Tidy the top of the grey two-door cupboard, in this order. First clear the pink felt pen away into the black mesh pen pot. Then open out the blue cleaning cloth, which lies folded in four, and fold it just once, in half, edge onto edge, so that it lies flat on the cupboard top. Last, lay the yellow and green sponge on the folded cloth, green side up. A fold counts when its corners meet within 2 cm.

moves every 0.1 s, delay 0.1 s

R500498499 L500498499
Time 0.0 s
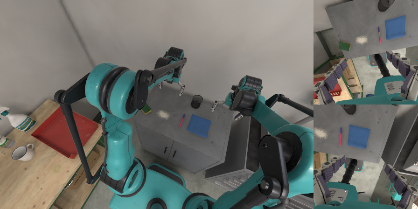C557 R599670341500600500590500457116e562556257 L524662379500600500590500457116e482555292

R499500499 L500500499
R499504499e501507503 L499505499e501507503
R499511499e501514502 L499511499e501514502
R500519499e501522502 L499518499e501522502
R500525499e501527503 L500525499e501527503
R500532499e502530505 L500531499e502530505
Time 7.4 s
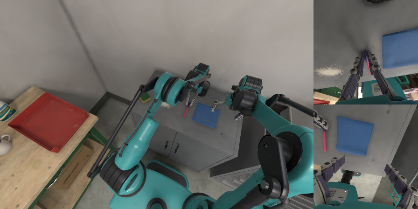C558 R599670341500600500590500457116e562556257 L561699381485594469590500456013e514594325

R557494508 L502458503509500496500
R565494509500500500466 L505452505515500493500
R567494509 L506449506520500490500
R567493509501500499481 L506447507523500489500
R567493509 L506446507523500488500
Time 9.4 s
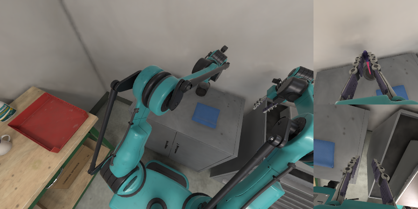C558 R653666349500600500590500457041e586573270 L591645415532570564590500456013e502565300

hold
hold
hold
hold
R498497499
R497496499
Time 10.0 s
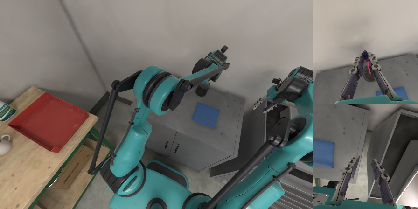C557 R653666349500600500590500457041e586573271 L592645415532569564589500455013e502565301

hold
hold
hold
L498516498
L498534496
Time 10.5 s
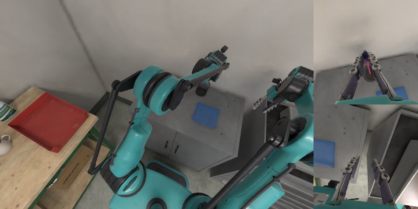C557 R652665349500600500590500457041e586572270 L592645415532569564589500455013e502566301

R499498500 L497549493
L495554490
L494550489
L494543490
L495533493
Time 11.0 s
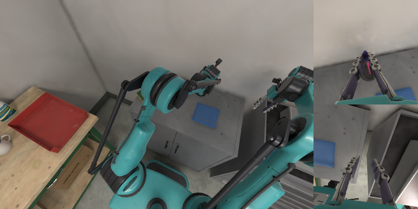C558 R652665349500600500590500457041e586572270 L591664412533569565589500455013e506570305

L497525496499499501518
L498515498
hold
L498502499500500500500
L498499499
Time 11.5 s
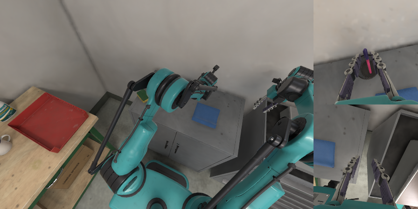C558 R652665349500600500590500457041e586572270 L590673411531569565590500456031e509573307

hold
hold
hold
R499498500 L496479495
R499498501 L494461490
L494449484498499500500
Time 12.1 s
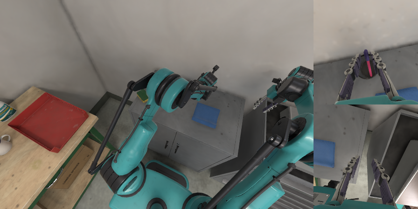C558 R652665349500600500590500457041e586572270 L590672411532569565590500456031e509573307

L497448480496497500500
R499498500 L502455476492492500500
L507463473487488500500
L511473469484485501500
L513481467482483501503
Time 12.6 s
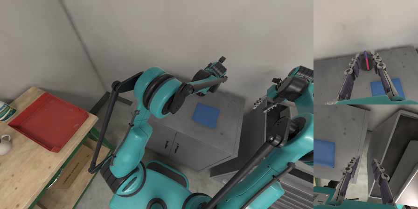C557 R653665350500600500590500457041e587573271 L590654403527575561592497462031e503564298

L514488464481482501500
L514493464481482501505
L514497463481483501500
L515499463481483501500
L515500463481483501500
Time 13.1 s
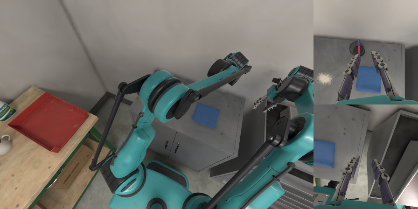C557 R653665350500600500590500457041e586573271 L596649390513589545599492487036e507565296

L515501463481483501504
L514505465481483501500
L512511468482483501500
L510522472484485501500
L509533477487488500500
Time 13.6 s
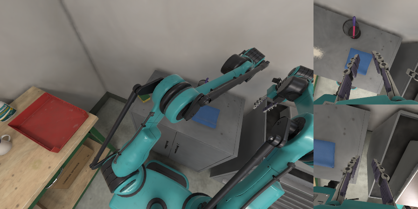C557 R653665350500600500590500457041e586573271 L602651376503597522599494513040e514571298

L507544481488490500500
L506551483489491500500
L505555485490492500500
L504554487491492501500
L502539491493494500500
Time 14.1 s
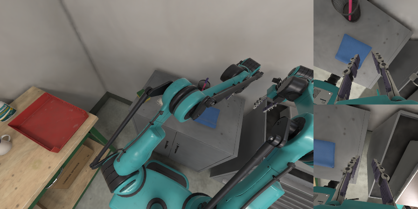C557 R653665350500600500590500457041e586573271 L605667368501600508596497527040e521579303

L500522494
hold
hold
hold
L499498500
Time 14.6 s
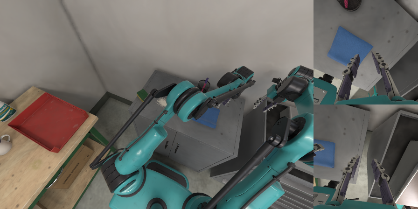C557 R653665350500600500590500457041e586573271 L606679365500600500594500533040e524584305

L499501500
L497517498500499500500
L495535496500497500500
L494545495500496500500
L494546496
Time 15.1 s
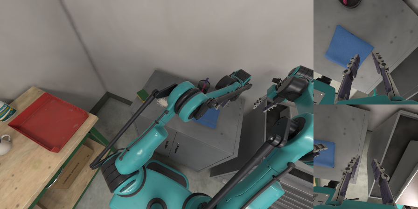C557 R653665350500600500590500457041e586573271 L606686365500600500594500535040e525585306

L495536497500498500500
L497524498
L498512499
L498505499500500500496
hold
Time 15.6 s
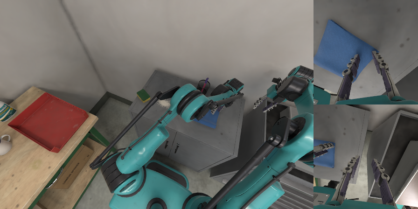C557 R653665350500600500590500457041e586573271 L604699364500600500593500537040e527590308

L499499499500501500490
hold
L499499500500501500495
hold
L499499500500501500496
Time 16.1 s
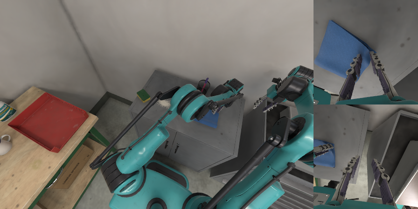C557 R653665350500600500590500457041e586573271 L604699364500600500593500536026e528590308

hold
L499499499500501500495
L498498499500501500500
L498498499500501500495
L498498499500501500500
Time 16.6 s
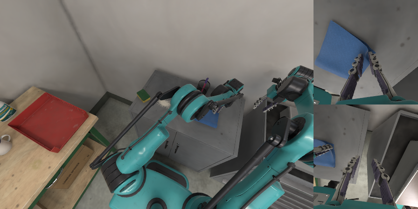C557 R653665350500600500590500457041e586573271 L604699364500600500594500535014e528590308

L499498500500501500497
L499498500500502500500
L499498500500502500497
hold
hold
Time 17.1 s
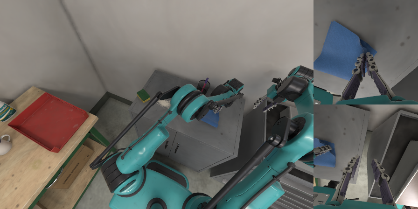C557 R653665350500600500590500457041e586573271 L604699364500600500594500533003e528590308

L499499499500501500500
hold
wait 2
L493487499500501499500
L488476497501501497500
L480469496502504491500
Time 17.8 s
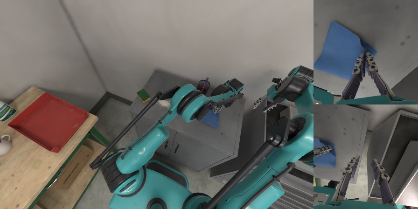C557 R653665350500600500590500457041e586573271 L604698364500600500595500532003e527590308

L474470494504507485500
L470474494505509481500
R496499500500501499500 L469478494506510478500
R484504504500507500500 L470484494507510478500
R469509509500515500500 L471489494507509478500
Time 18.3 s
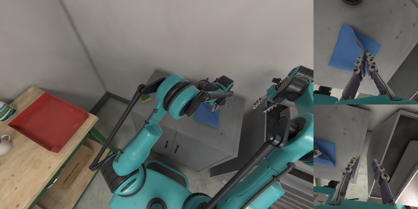C557 R653665350500600500590500457041e586573271 L595688362519598504595480523003e514573302

R457513513500520500500 L471494494508509479500
R452515514500523500500 L472497494509509479500
R451516514500523500500 L473500494509509480500
R451516514500524500500 L474502494509509480500
R451516514500524500500 L474503494509509480500
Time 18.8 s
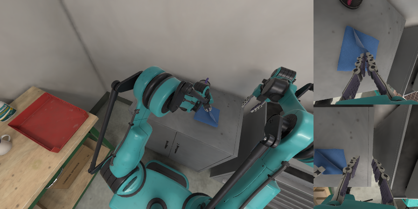C557 R640670354500600500579500438041e581571273 L586686360545589509588454509003e502565300

R450516514500524500500 L476503495509508481500
R450516514500524501500 L482501496506506486500
R450516514500524501500 L489500497504503492500
R451517514500524501500
R454516513500522500500
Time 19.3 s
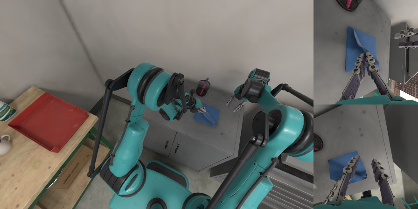C557 R619678360500600500551500414041e575570276 L577687358568573513574433493003e499565304

R466511509500516500500
hold
hold
hold
hold
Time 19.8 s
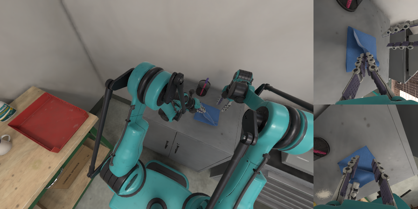C558 R607683364501600500533500405041e571571279 L576688358568572513573432492003e499566304

hold
hold
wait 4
R497518500500499500500
R495535501500497500500
R494543501
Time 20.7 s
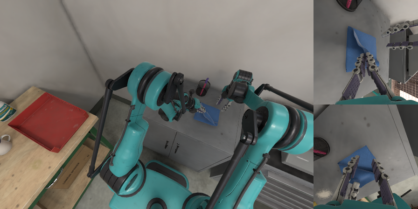C557 R606684364500600500533500405041e571571279 L576688358568572513573432492003e499566305

R494538501500497500500
R496527500
R497517499
R498509499
R499504499500500500495
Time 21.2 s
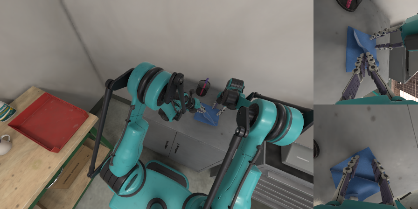C558 R605698364500600500536500407041e572578285 L576688358568572513573432492003e499565304

hold
R499500500500500500490
R500500500500501500500
R500500500500501500495
hold
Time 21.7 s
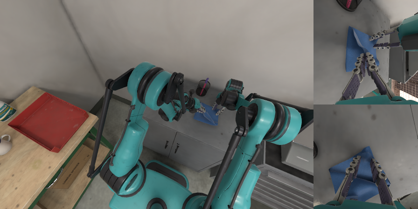C557 R605699365500600500536500407031e573578286 L576688358568572513573432492003e499566305

R500500499500501500495
hold
R500499499500501500495
hold
R499499499500502500496
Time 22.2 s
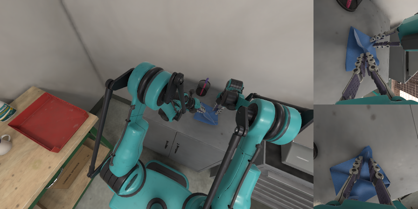C557 R605699365500600500535500406019e573578286 L576688358568572513573432492003e499566305

hold
R499498499501502500496
hold
R500498500500501500497
R500499500500501500500
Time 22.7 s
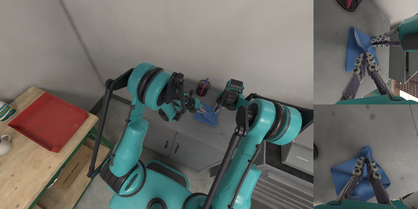C557 R605699365500600500533500405008e573578286 L576688358568572513573432492003e499566304

hold
R499499499500501500500
R499499499
R499499499500501500500
hold
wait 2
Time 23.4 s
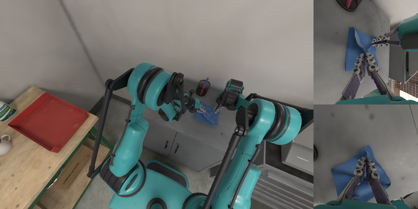C557 R605699365500600500531500405002e573578286 L576688358568572513573432492003e499566304

R500484498 L499492500
R499471496 L498485500500501500500
R499461490 L494478500500505504500
R497458483 L489475499501511508500
R497459477500499500500 L484473500501515512500
R496461473 L482471500501518514500
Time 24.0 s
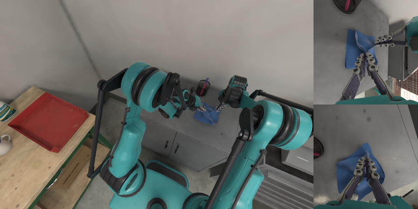C558 R604690362500600500531500405002e571573281 L575683358566575510575435489003e495562301

R496462471 L480470501502520515500
R496463469500499500500 L479470501502520515500
R496463468 L478470501502520515500
R496463468 L478470500501520515500
R495463468500499500500 L478470498501520515500
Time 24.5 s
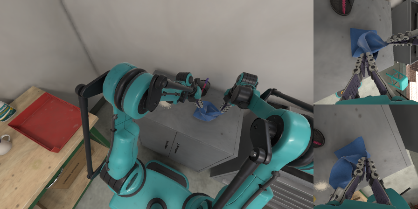C557 R603675351500600500532500405002e566562267 L568672359550586496581452467003e489557294

R493463467 L477469495501521516500
R490463464 L474468489503520514500
R487462461 L471467483504520513500
R482462457 L467465474505519511500
R478461453 L464463467506519509500
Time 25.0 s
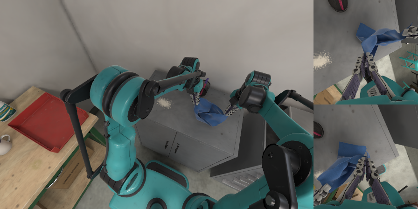C558 R600660338500600500533500406002e560554251 L558660357529595488576469443003e485554287

R475461451 L462462461507520508500
R473462450 L460462458507520508500
R473462450 L459463456507520508500
R473462450 L459463456507519508500
R473462450 L459463456507519507500
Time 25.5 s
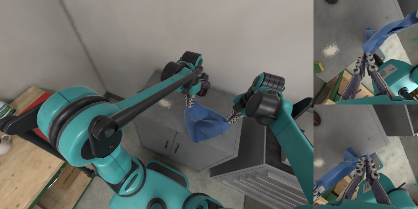C557 R591645320500600501533501406002e549549227 L543645343514599491561484422003e472549269

R472462449 L459462456507519507500
R472462449 L459462456506519508500
R474464452 L461464458506518508500
R481474465 L472474470504514506500
L484485483
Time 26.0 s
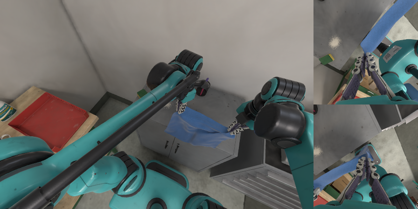C557 R581630300500600501533501406002e538553203 L527630326503600498539497408003e454552249

hold
hold
R500499499
hold
hold
